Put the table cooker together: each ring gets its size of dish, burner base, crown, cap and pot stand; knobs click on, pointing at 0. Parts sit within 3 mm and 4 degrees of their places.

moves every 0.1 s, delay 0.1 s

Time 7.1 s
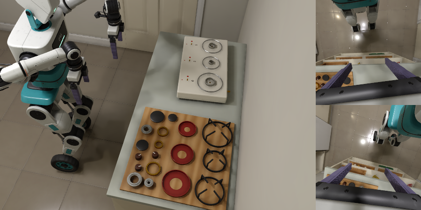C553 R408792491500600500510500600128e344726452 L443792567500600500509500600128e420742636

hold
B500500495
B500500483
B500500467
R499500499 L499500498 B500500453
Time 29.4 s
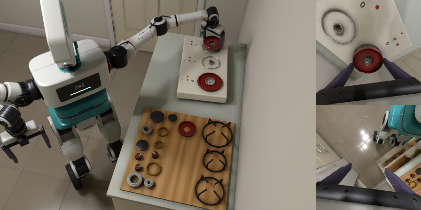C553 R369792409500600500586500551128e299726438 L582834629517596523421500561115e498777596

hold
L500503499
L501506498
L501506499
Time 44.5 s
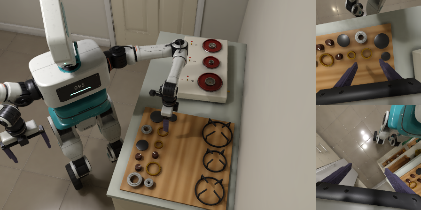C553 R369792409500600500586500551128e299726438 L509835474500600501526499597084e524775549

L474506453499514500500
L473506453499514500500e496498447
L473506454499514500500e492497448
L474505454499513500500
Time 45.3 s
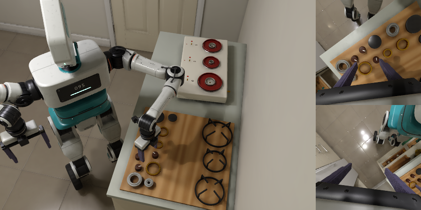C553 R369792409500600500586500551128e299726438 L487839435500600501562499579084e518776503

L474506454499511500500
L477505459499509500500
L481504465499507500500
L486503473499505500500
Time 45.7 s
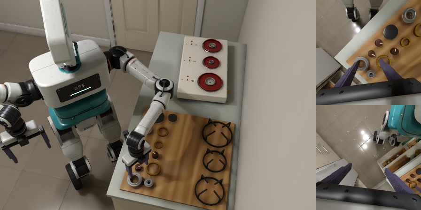C553 R369792409500600500586500551128e299726438 L474842414500600501574499567084e505777484

L491503481
L496501490
L499500497
hold
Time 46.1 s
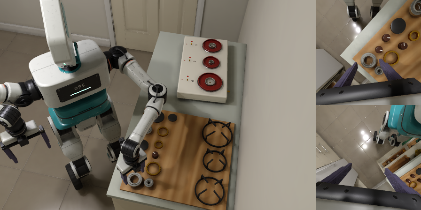C553 R369792409500600500586500551128e299726438 L471843407500600501576500564084e497777477

hold
L500510500
L500519500
L501522500
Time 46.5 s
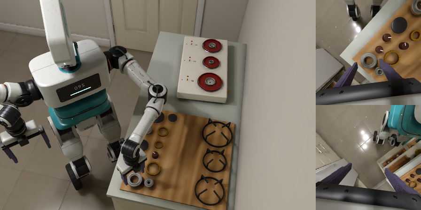C553 R369792409500600500586500551128e299726438 L471844407500600500576500565084e497778477

L501519500
L500515501499500500500
L500510500
L500507500
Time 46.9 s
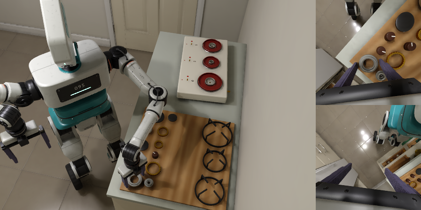C553 R369792409500600500586500551128e299726438 L471853407500600500576500565084e498782477

L500504500
hold
hold
L500500500500500500480
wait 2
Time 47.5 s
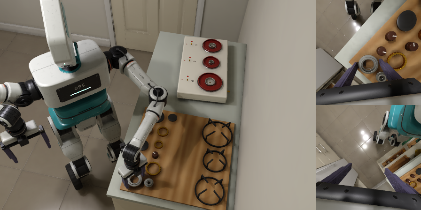C553 R369792409500600500586500551128e299726438 L471855407500600499576501565084e498783478

hold
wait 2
L500499500500500500492
hold
hold
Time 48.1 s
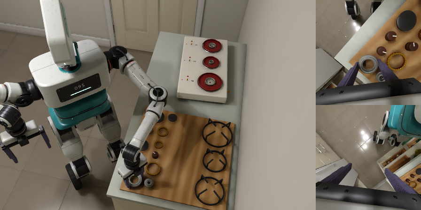C553 R369792409500600500586500551128e299726438 L471855407500600500576500565071e498783478

hold
L500491500
L502481502
L506473508
L512471517500498500500
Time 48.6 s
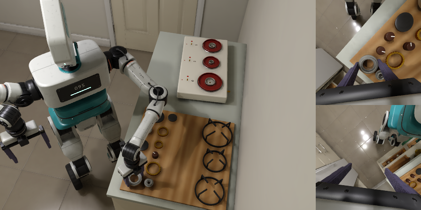C553 R369792409500600500586500551128e299726438 L471851407500600499576500565071e498781478

L519477528500495500500
L526485538501493500500
L529491542501492501500
L529493543501491501500
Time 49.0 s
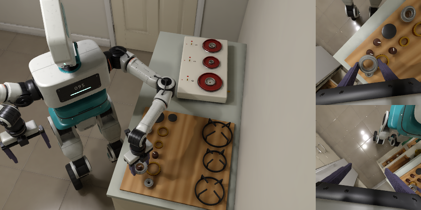C553 R369792409500600500586500551128e299726438 L477841417501600499573500568071e509777489

L529494543501490500500
L529494543501489500500e520496543
L530494543501489500500e517495545
L530494543501489500500e514496547
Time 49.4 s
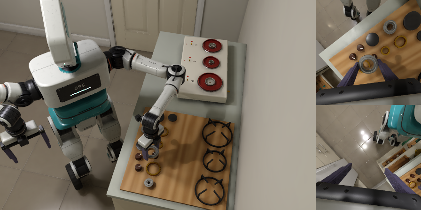C553 R369792409500600500586500551128e299726438 L490838435500600499562501578071e520775508

L529495543501488501500
L529494543501488500500
L529494543501488500500
L529494542501488500500
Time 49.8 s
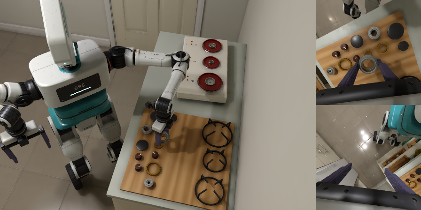C553 R369792409500600500586500551128e299726438 L504836454500600499547501588071e525775530

L529494543501487500500
L529495543501487500500
L529496542501488500500
L529497543501488500500
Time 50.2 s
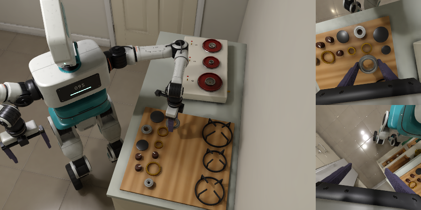C553 R369792409500600500586500551128e299726438 L517833473500600499530501596071e524776551

L530498543501487500500
L530498543501487500500
L530498543501488500500
L529498542500488499500
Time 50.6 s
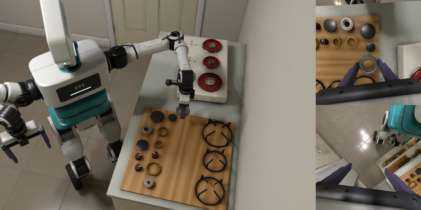C553 R369792409500600500586500551128e299726438 L532832495500600500508500600071e519777568

L529498542500488499500
L530498543501488500500
L530499543501489500500
Re500500499 L529499543501489499500e488504516
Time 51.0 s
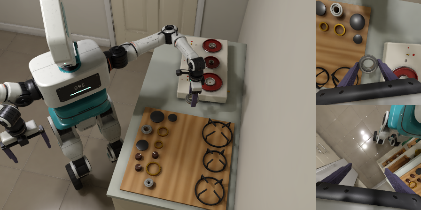C553 R369792409500600500586500551128e299726438 L545831514499600500490500599071e512777580

L529499543500489499500e490505513
L530499542500490500500
L530499543501490500500
L529500542501491499500
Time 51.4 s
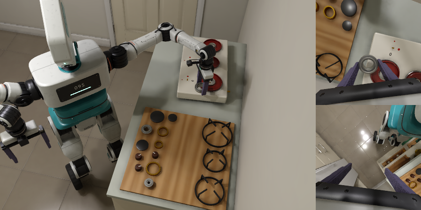C553 R369792409500600500586500551128e299726438 L558831533499600499474501596071e507779586

L525502537501493499500
L521504531501494499500
L515508520
L509511511
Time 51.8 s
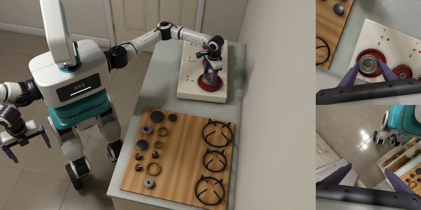C553 R369792409500600500586500551128e299726438 L569832549499600500462500593071e506778588

L504508504
hold
L499500500
hold
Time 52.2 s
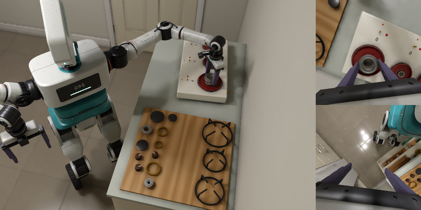C553 R369792409500600500586500551128e299726438 L572835552500600500462500592071e506778588

hold
L501503499499500500500
L501507498
L501507499
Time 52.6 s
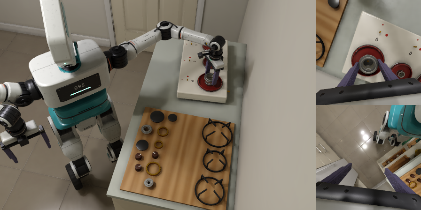C553 R369792409500600500586500551128e299726438 L571835552500600500462500592071e506778588

L500506500
L500505500e500503499
L500504500e500503499
L500504500e499502499
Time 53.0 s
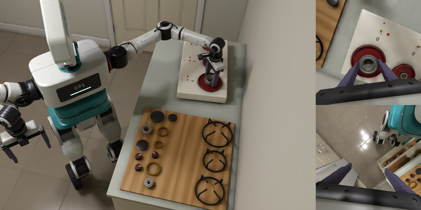C553 R369792409500600500586500551128e299727438 L572838552500600500462500592071e506778588

L500505500
L500504500
hold
hold
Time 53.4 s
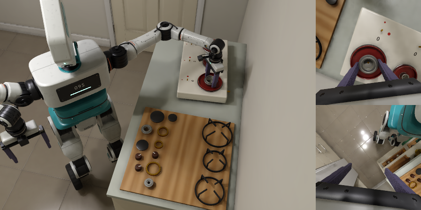C553 R369792409500600500586500551128e299726438 L572840552500600499462501592071e506779588

L500501500500500500514
L500501500500500500513
hold
hold
hold
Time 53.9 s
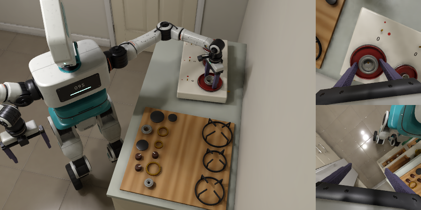C553 R369792409500600500586500551128e299726438 L572840552500600500462500592084e506779588

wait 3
L500490500
L499479499
L492473494500501500500
L484474487500503501500
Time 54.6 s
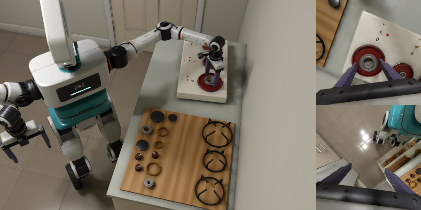C553 R369792409500600500586500551128e299726438 L571834552500600499462501592084e506779588

L473484477500509502500
L463494469499515503486
L461500468499517504500e497504502
L462501470499518504500
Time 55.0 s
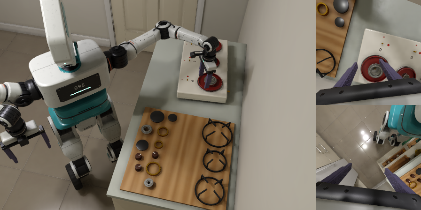C553 R369792409500600500586500551128e299726438 L558828541498600499478500597084e505778589

L464502471499519505500
L465502472500519505500
L467502472500518505500
L468501473500518505500
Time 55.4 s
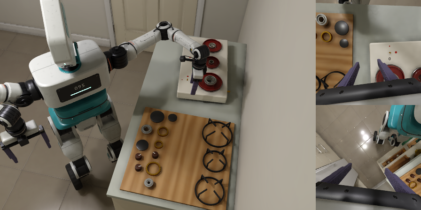C553 R369792409500600500586500551128e299727438 L542829528492600501506500600070e505779588

L468501474500518504500
L469502475500518504500
L469504475501518504500
L469505474501518504500
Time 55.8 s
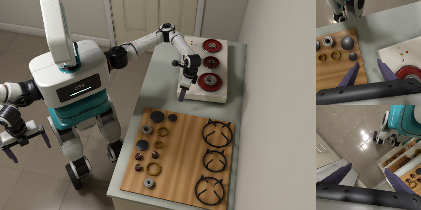C553 R369792409500600500586500551128e299727438 L530829518488599504530500595070e510778583

L469507474501518504500
L470508475501518504500
L469509474502518503500
L468509473502518503500e515497467
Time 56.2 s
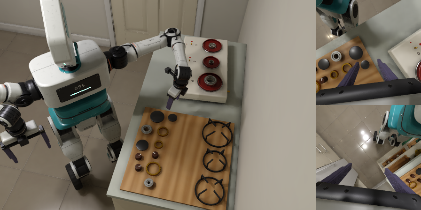C553 R369792409500600500586500551128e299727438 L516832507484598510555500583070e516777574

Re499497499 L467509473502518503500e515495463
L466510472502518503500e513497458
L464510470502518503500e512500453
L463510470502517502500e509501448
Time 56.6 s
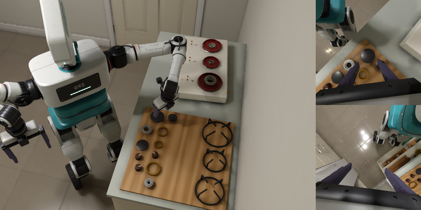C553 R369792409500600500586500551128e299726438 L500837493485597520579500562070e523776557

L466509472502515502500e505501449
L470508476502512502500e502502456
L477507481501507501500e499502466
L484505487500503501500
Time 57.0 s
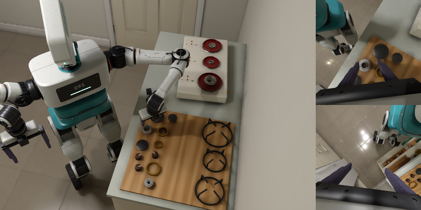C553 R369792409500600500586500551128e299726438 L485841482488596527590499544070e525777534

L492502493
hold
L500500500499500500500
hold
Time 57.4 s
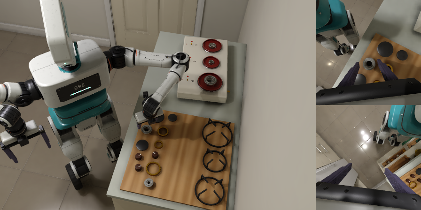C553 R369792409500600500586500551128e299726438 L482842479488596527591500542070e525777528

L500501500
L500510500
L500519500
L500521500
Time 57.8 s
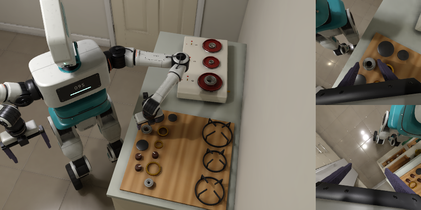C553 R369792409500600500586500551128e299726438 L482844479488596526591500542070e525778528

L500519500
L500515500
L500511500
L500506500
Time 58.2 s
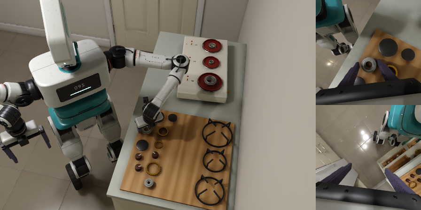C553 R369792409500600500586500551128e299726438 L482852479488596526591500542070e525781528

L500503500
hold
hold
L500500500500500500480
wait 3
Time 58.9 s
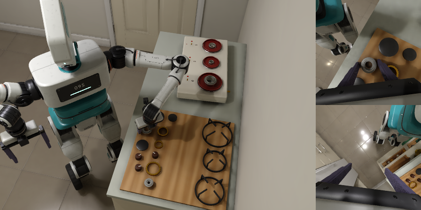C553 R369792409500600500586500551128e299726438 L482854479488596526591500542070e525782528

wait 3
L500500500500500500492
hold
hold
L501490500
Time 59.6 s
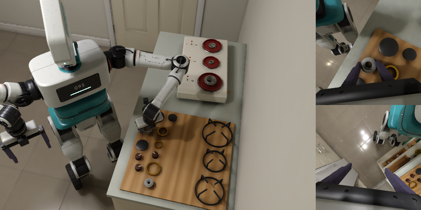C553 R369792409500600500586500551128e299726438 L482854479488596526591500542057e525782528

L502481502
L507478511500496500500
L514478522500491500500
L521482532500483500500
